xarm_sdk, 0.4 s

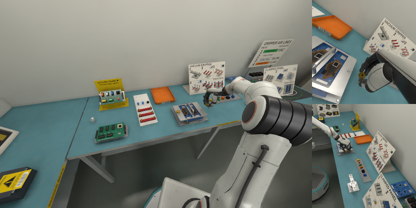R 759 -29 89, -1 1 -100, 90 44 0, 20, tips 21 46 176, 34 88 178, 9 86 178, -15 61 79, -31 59 72. Base. Head 18 42. Camera 21 182 667, 70 23 -67, 31 -95 0
arm.set_servo_cartesian([758.6, -29.2, 89.1, -179.7, -0.7, 116.1])
arm.set_gripper_position(125)
arm.move_thumb(21.0, 45.5, 176.1)
arm.move_index(33.8, 87.9, 177.8)
arm.move_middle(8.6, 85.8, 177.6)
arm.move_ring(-14.7, 61.0, 79.3)
arm.move_little(-31.2, 59.3, 72.0)
base.move(0.0, 0.0, 0.0)
head.move(18.1, 42.1)

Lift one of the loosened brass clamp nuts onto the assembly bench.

arm.set_servo_cartesian([764.3, -40.7, 30.4, -180.1, -0.3, 112.2])
arm.set_gripper_position(32)
arm.move_thumb(22.2, 64.9, 170.1)
arm.move_index(32.0, 75.8, 173.7)
arm.move_middle(8.4, 77.4, 174.3)
arm.move_ring(-15.0, 61.5, 79.0)
arm.move_little(-30.5, 59.2, 72.0)
base.move(0.2, -0.1, 0.0)
